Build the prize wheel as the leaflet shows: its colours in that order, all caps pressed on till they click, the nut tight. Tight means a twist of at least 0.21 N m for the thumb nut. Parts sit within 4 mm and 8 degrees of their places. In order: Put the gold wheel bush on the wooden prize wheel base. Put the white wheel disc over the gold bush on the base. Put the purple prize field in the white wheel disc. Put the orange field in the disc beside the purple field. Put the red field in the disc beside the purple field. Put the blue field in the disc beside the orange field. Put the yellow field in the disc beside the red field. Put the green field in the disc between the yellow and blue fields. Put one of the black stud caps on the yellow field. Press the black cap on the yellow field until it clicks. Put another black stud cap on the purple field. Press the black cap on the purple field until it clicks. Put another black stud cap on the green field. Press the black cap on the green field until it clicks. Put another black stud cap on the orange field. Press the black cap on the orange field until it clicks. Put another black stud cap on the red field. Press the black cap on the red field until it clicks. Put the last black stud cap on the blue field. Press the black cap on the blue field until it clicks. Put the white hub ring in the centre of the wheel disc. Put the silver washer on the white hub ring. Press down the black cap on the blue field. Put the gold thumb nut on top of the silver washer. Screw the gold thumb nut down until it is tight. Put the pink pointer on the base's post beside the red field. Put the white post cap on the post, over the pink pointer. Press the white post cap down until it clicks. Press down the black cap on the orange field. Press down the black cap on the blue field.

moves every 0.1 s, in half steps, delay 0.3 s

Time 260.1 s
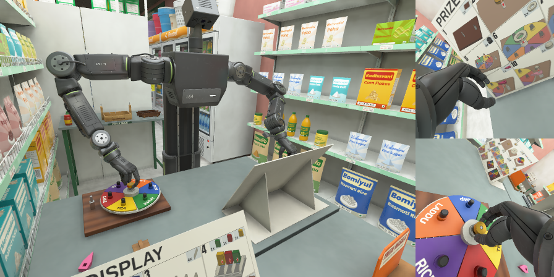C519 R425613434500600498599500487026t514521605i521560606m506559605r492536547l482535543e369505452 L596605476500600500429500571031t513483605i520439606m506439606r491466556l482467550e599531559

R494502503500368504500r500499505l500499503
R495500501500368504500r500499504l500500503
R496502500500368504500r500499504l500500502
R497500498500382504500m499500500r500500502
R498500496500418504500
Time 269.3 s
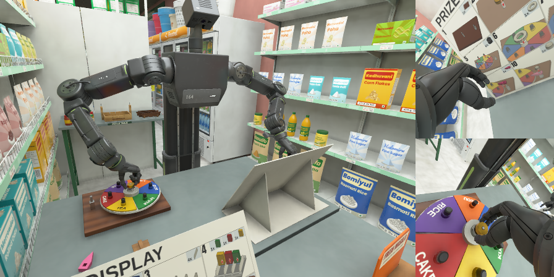C519 R426613434500600500560500580027t513520605i520559606m505560605r492534555l482533550e372530459 L596605475500600500429500571031t513483605i520439606m506439606r491466556l482467550e599531560

R497498501500642500500t502528488i498483495m499485495r500500498l501500498
R500498500500644500500t501525490i497484495m500486495r500500498
R501500498500644500500t500521492i497487496m500488496r500500498l501500498
R499500497498644499500t500517494i498490497m500491497r500500498l500500498
R498500496498644499500t499511496i498493498m500494498r500500498e634548649
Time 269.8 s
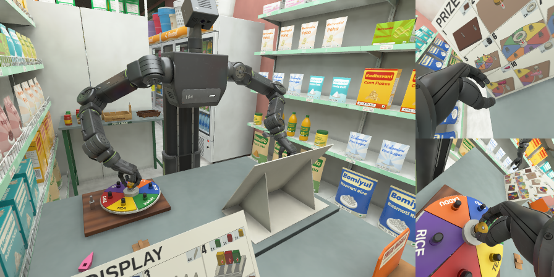C519 R425614434500600500599500517019t514525604i521557605m505558605r492534552l482533547e375541489 L595604476500600500429500571031t513483605i520439606m506439606r491466556l482467550e599531559

R498500496498644499500t498508498i499495499m500497499r500500498l500500498
R499500497498644499500t498505499i499496499m500498499r500501498e693564614
R499500497498640499500t498505499i499497499l500501499e688552583
R498500496498604499500t499507498
R498500496498560499500t500511497i499495499m499496499r499501499e580518521
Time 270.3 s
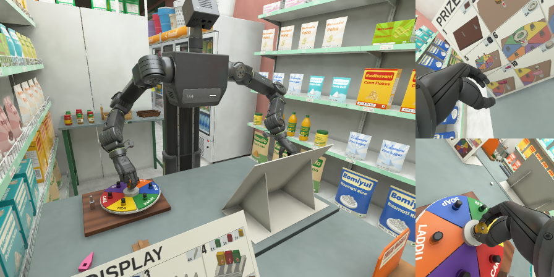C519 R426614435500600500567500425021t514523604i520557605m506557605r492534549l482533545e397549520 L596605476500600499429500571031t513483605i520439606m506439606r491466556l482467550e599531559

Rt501517495i499493498m499494498
R497500498t502523492i498490497m499492497l500501499
Ri498491498r500501499
Rt502522493
Rt501520494m500493498
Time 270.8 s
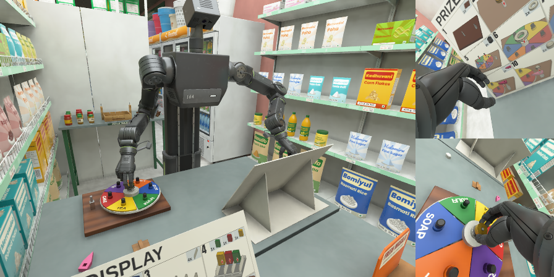C519 R426614434500600499507499400022t512522604i520556605m505556605r491535548l482534544e422556530 L596605476500600500429500571031t513483605i520439606m506439606r491466556l482467550e599531559

Rt501511497i499495499m500496499
R496500495500494500500t500501500i500499500m500499500e479494497
R496500495500474500500t500499500i500501500m500501500e417474484
R496500495502436501500t500499500i500502500m500502500
R496502500502400501500t499500500i500503500m500503500e283412416
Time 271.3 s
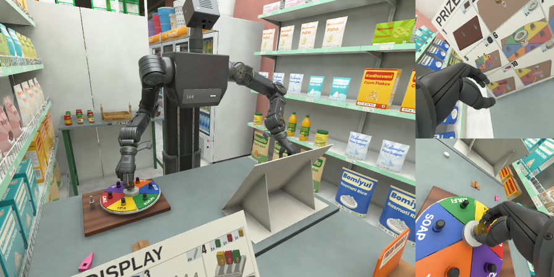C519 R426613435500600499506499400021t513522604i520556605m505556605r491536547l482535543e422556531 L596605476500600500429500571031t513483605i520439606m506439606r491466556l482467550e599531559

R496504502502374501500t498500499i500503500m500504500e289404385
R496504502502362501500t498496499i500506500m500506500r500498502l500499501e337426374
R500502500502356501500i500506500r500498505l500498505e398470381
R501498498501354498500t500496500r500500504l500499503e451516393
R504494498501350498500r500500503l501498503e469532390
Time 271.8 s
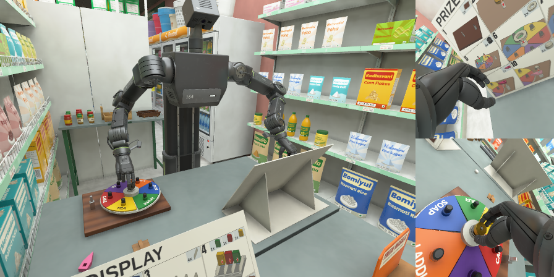C519 R425614434499600499557500418028t513519604i520559605m505560605r491536547l482535543e394545521 L595605476500600499429500571031t513483605i520439606m506439606r491466556l482467550e599531559

R503494499502350497500r500500502l501499502
R501494498502350497500l501499502e447484340
R498496499501350498500r500500502e440444308
R497496498503350499500m500501501l500500501e449412281
R496498500502364501500r500500502l500500501e472398281
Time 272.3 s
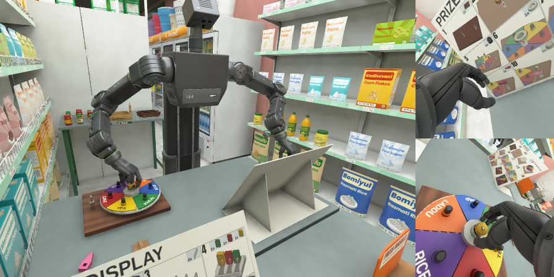C519 R426614434499600499600501494037t513514604i520564606m505564605r492534552l482533547e380545498 L596605476500600500429500571031t513483605i520439606m506439606r491466556l482467550e599531559

R493496500503406502500l500500501
Rl500500501
Rr500500501
hold
hold
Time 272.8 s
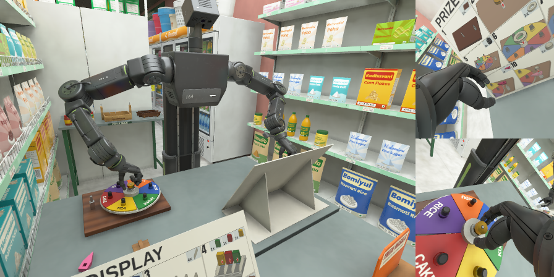C519 R426614434500600499560501580038t513514604i520565606m505565606r492534555l482532549e372531460 L596605475500600500429500571031t513483605i520439606m506439606r491466556l482467550e599531559

R499500502501502498500i500498500m500498500
R500500500501506498500t500505501i500495500m500494500
R499500502500508500500i500495500
R499500502500516500500t500505500i500494500m500494499
R501500503500550500500t500505500i500495500m500498500
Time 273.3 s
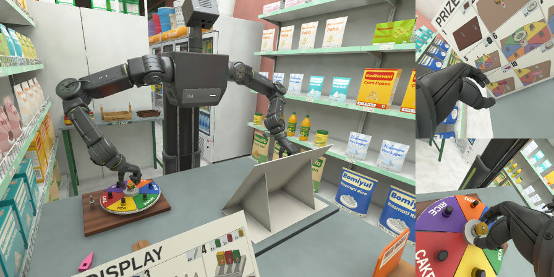C519 R426614434500600499557500582037t513514604i520564606m505564606r492534555l482532550e372529456 L596605475500600500429500571031t513483605i520439606m506439606r491466556l482467550e599531559

R500500500500590500500t501510498i499495499m500494498r500500499e496538620
R500500500498622499500t502523492i498488496m500488495r500500498l500501498e507554668
R497500501498638499500t504533484i497482493m500482492r500500497l501500498
R497500501500642500500t502525490i498486496m500487495l501501498
R497498501500644500500t501519493i498489497m500490496r500500498l501501498
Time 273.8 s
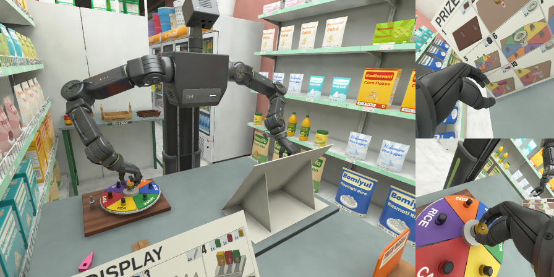C519 R426614434500600500580500560023t513523604i520558606m505558605r492534555l482532550e371531465 L596605475500600500429500571031t513483605i520439606m506439606r491466556l482467550e599531559

R498498499500644500500r500500498l501500498
R498498499498644499500t500515495i499492498m499492497r500500498l500500498
R498498499498642499500t500512496i499494498m499494498r500500498l500500498e629560660
R499498497497642498500t499510497i499495499m499495499r500500498l500500498
R501500498498644499500t499509498m500496499r500500498e712586629
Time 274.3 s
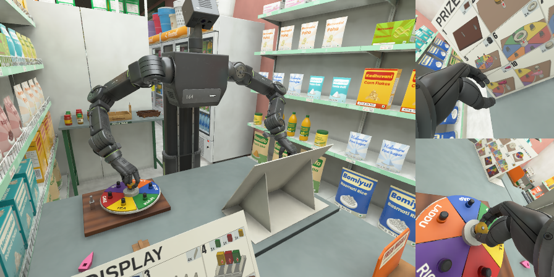C519 R426614434499600500597501474021t514524604i520557605m506557605r492534552l483534547e377539499 L596605476500600500429500571031t513483605i520439606m506439606r491466556l482467550e599531560

R499500497498638499500t499510497r500501498l500501499e706570591
R499500497500600500500t500514496i499493498m500495498l500501499
R499498497500556500500i499494498
Rt501516495i499493498m500494497r500501499l500501499e533508507
Rt502517494m500493497
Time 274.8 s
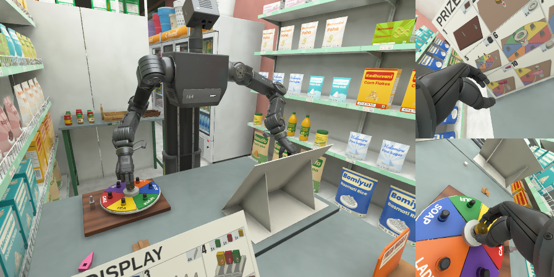C519 R426614435500600500523500403022t513522604i520557605m505557605r492534548l482534544e410553527 L596605476500600499429500571031t513483605i520439606m506439606r491466556l482467550e599531560

Rt502521493i498490498m500490497
R498500496500500500500t502522493r499501499
Ri498490497
Rt502519494i499492497m500493497
R497500498500496500500t501510498i499496499m500496499
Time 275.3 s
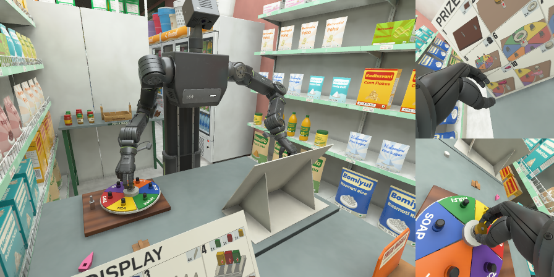C519 R426614435500600500506500400021t512522604i520556605m505556605r492535547l482535543e421555530 L596605476500600499429500571031t513483605i520439606m506439606r491466556l482467550e599531559

R497500498500494500500t500501500i500501500m500501500r501500500e474492497
R498500496500470500500t500499500e407468481
R499500497500432500500t500499500i500502500m500502500
R498502499502396501500t499499499i500502500m500503500e293412411
R496504502502372501500t499499499i500503500m500503500e304410383
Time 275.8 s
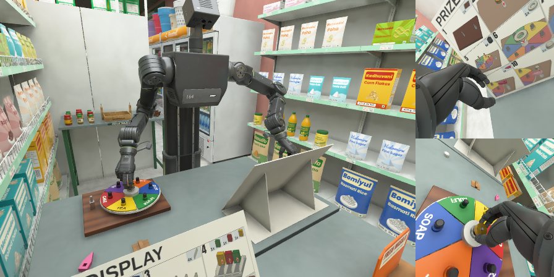C519 R426614434500600499507499400022t513521604i521556605m505556605r491536547l482535543e420555530 L596605476500600500429500571031t513483605i520439606m506439606r491466556l482467550e599531559

R497502501503360499500t498495499i500507500m500507500r499500502l500499503e350434372
R498500499503356499500t500495500r499499503e405474381
R501498498501354498500r500497504l500498505e454518395
R503496499499352497500t500499501r500498505e471530391
R503494499500350496500i499500500r500500503l500500502
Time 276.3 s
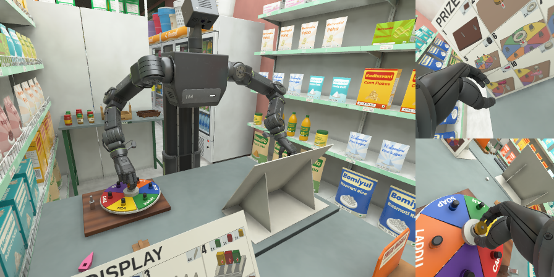C519 R425614434499600500573501432033t512516604i521562605m505562605r492536548l482535544e387542515 L595605475500600500429500571031t513483605i520439606m506439606r491466556l482467550e599531559

R501494498501350498500r500500503l500500501e447480336
R499496497503350499500l500500501e443446306
R498496499503350499500r500500502e457420283
R496496500503368499500l501500501e477410295
R493496500502410501500r500500501l501500501
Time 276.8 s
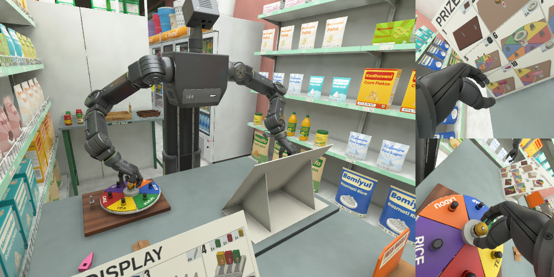C519 R426614434499600498596501527038t512513605i520564605m505564605r492534554l482533548e377543491 L596605476500600500429500571031t513483605i520439606m506439606r491466556l482467550e599531560

hold
hold
hold
hold
R499500502502502501500t500502500i500499500m500499500
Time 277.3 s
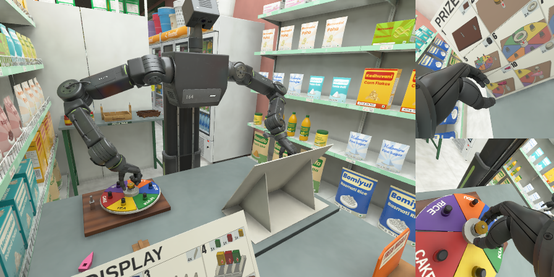C519 R426614434500600498558501581038t512514605i520564605m505564605r492534555l482533549e372530458 L596605475500600500429500571031t513483605i520439606m506439606r491466556l482467550e599531559

R500500500502506501500t500506500i500495500m500495500
R499500502500508500500
R499500502500516500500t500505500i500495500m500495500
R501500503500550500500i501500500
R500500500501590498500t501510497i500495499m500496498r500500499e494532614
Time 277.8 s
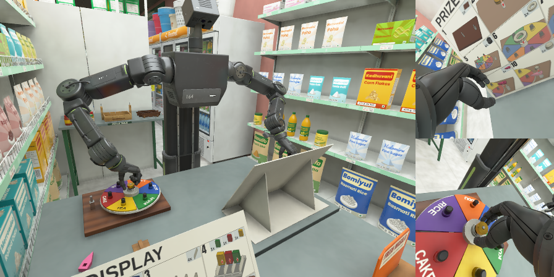C519 R426614434500600499558501582032t513517605i520562605m505562605r492534555l482533550e372530457 L596605475500600500429500571031t513483605i520439606m506439606r491466556l482467550e599531559

R499500502499622497500t502524492i499488497m500489496r500500498l500500498e512558671
R496500502498636499500t504535483i497481494m500483493r500500497e535570700
R496498502500642500500t505535481i497480493m499484493
R498498503500644500500t506535482i497479493m499484493r500500498l501500498
R499498502500646500500t507531485i498481494m499485494r500500498e578532665
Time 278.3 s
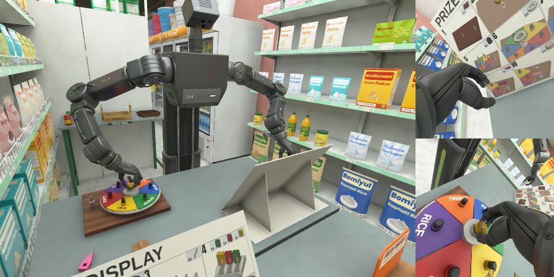C519 R426614434500600500590500544019t512525603i520558605m505556604r492534554l482533549e371535472 L596605475500600500429500571031t513483605i520439606m506439606r491466556l482467550e599531559

R500498500498646499500t506527489i498484496m501488496r500500498l501500498
R500498500498644499500t506520493i498488497m501492498r500500498l500500498e641556655
R502498501498644499500t505514496i498492498m500496499r500500498
R502500501498644499500t504510497i498494498m500497499r500500498l500500498e697566616
R503500499498638499500t503507499i498496499m500499500r500501498l500501498e689552581
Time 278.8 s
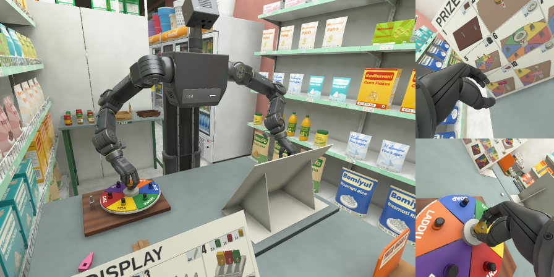C519 R425614434499600500585501447018t511525604i521557605m505555604r492534551l483533546e384544508 L596605476500600500429500571031t513483605i520439606m506439606r491466556l482467550e599531559

R503500499498600499500t503505499i499497499m500501500l500501499e635532546
R502498497498558499500t503504499
R502500497t503504499i500498499r499501500
Rt504507499i500497500m500499500l500500501
Rt504511497i499495499m500497499
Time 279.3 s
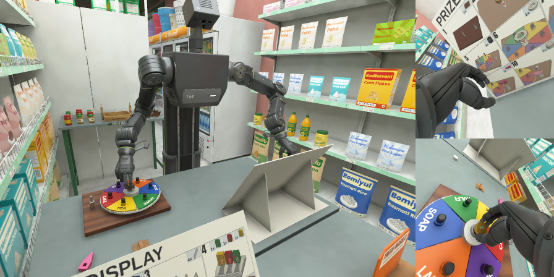C519 R425614435500600500513500401021t512523604i520558605m505556605r492534548l482534543e417555529 L596605476500600499429500571031t513483605i520439606m506439606r491466556l482467550e599531559

Rt504517495i499492498m500494498r500501500l500501500
R502500497500498500500t502509498i499496499m500497499
R500500496500494500500t500499500i500501500m500501500r500499500l500500499e477494496
R500498496499470502500t500498500m500502500r500499500l500499500e409470482
R500500496499432502500t500498500i500502500m500503500
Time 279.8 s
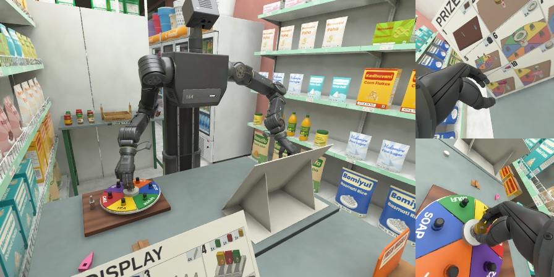C519 R425614435500600500506500400020t512523604i520557605m505555604r491535548l482535544e422556530 L596605476500600499429500571031t513483605i520439606m506439606r491466556l482467550e599531559

R501502498500398500500t500498500i500503500m500504500e283408412
R497502501503374499500t500498500i500504500m500504500e295406379
R497502501503362499500t500494500i500505500m500506501r500500502l500500501e344428371
R497500498501358498500t500495500m500505501r500498503l500500503e403472380
R500498496499356497500r500499505e454518395
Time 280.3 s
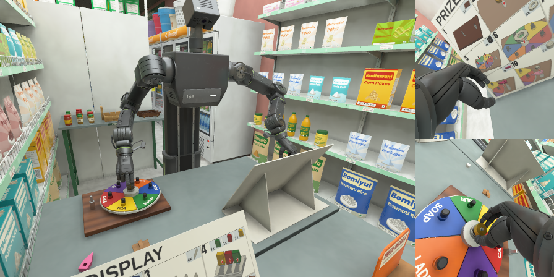C519 R426614434499600499535499406027t512519605i520559605m505558604r491534548l482534544e401549525 L596605476500600499429500571031t513483605i520439606m506439606r491466556l482467550e599531560

R504494498499354497500m500502500l501498503e472532392
R504494498499352497500r500501503l501499503
R501494498499350497500r500500502e452486343
R499496497501352498500e447450312
R499498497503352499500r500500501l500500501e456418285
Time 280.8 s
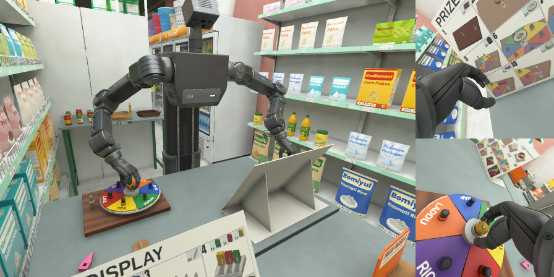C519 R426614434499600499599501486038t512514604i520564605m505564605r492533553l482533547e381543502 L596605475500600500429500571031t513483605i520439606m506439606r491466556l482467550e599531559

R497498498502370501500l500500501e477410295
R494496499502412501500
hold
hold
hold
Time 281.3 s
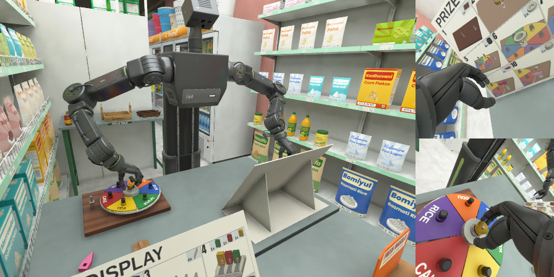C519 R426614434500600498566501575038t512514604i520564605m505564605r492533555l482533550e372534466 L596605475500600500429500571031t513483605i520439606m506439606r491466556l482467550e599531560

hold
R499500502502502501500t500502500i500499500m500499500
R499500502502506501500t500505500i500495500m500495500
R499500502500508500500
R501500503500516500500t500505500i500495500m500496500
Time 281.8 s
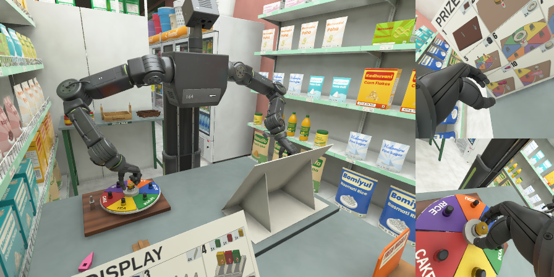C519 R425614434500600499556501583038t512514604i520564605m505564605r492533555l482533550e372530457 L596605475500600500429500571031t513483605i520439606m506439606r491466556l482467550e599531559

R501500503498550499500t500504500i500501500m500501500
R500500500498590499500t500504500i500501500e494532614
R497500501500622500500t501509498i499494499m500495499e515564675
R496500502500638500500t502523492i499486497m500487496r500500498l500500498e539576700
R496500502500644500500t505534483i498479493m500480492l501500498
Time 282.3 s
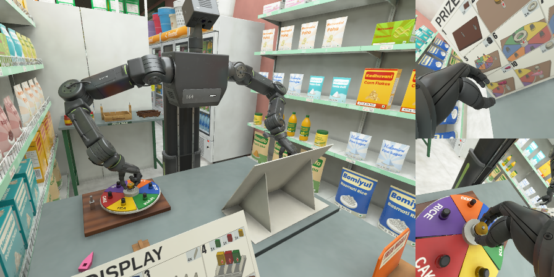C519 R426614434500600499570500572028t512520605i520561605m505561605r492533555l482533550e371531460 L596605475500600500429500571031t513483605i520439606m506439606r491466556l482467550e599531559

R498500503500644500500t506536481i497478492m499482492r500500497
R498498503500644500500t507534483m499483493l501501498
R498498503498644499500t507530486i497481494m500486495r500500498
R501498503497644498500t507524490i498484496m501492498r500500498l500500498e638550653
R502498501497644498500t506518494i498488497m501496499r500500498l500500498
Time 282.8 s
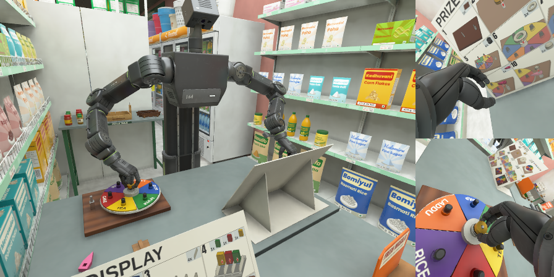C519 R426614434499600500600501495018t510526603i521558605m505555604r492533553l483533548e377542495 L596605475500600500429500571031t513483605i520439606m506439606r491466556l482467550e599531560

R503500502498644499500t505512496i498490498m500498499r500500498e698566617
R504500500498638499500t504508498i498492498m501500500r500500498l500500498e690554582
R505498499498602499500t503505499i499494499m501501500r500501498
R504498498498558499500t503504499i499495499m501501500l500501499e582518522
Rt504503499i499496499m500501500
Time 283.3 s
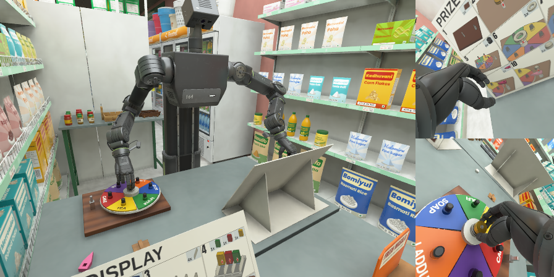C519 R425614435500600500540500409019t512524604i521558605m504555604r492533550l482533545e404552524 L596605476500600499429500571031t513483605i520439606m506439606r491466556l482467550e599531559

Rr500501500
Rt505509498i499496499m500497499l500500501
Rt504516496i499493498m500494498
Rt505524492i499489497m500491497
R502500497500498500500t502512497i499494499m500496499
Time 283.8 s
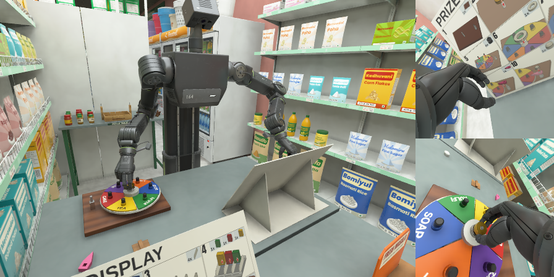C519 R425614434500600500507500400023t512521604i520557605m505556605r492534548l482534544e422556530 L596605476500600500429500571031t513483605i520439606m506439606r491466556l482467550e599531559

R502500497500496500500t500499500i500501500m500501500l500500499e479494497
R502498497500472500500t500498500m500503500e411472483
R500500496500434500500t500497500i500502500m500503500
R499502497500398500500t501498500i500503500m500504500e284410410
R497502501503374499500t501498500i500504500m500504500e295406379
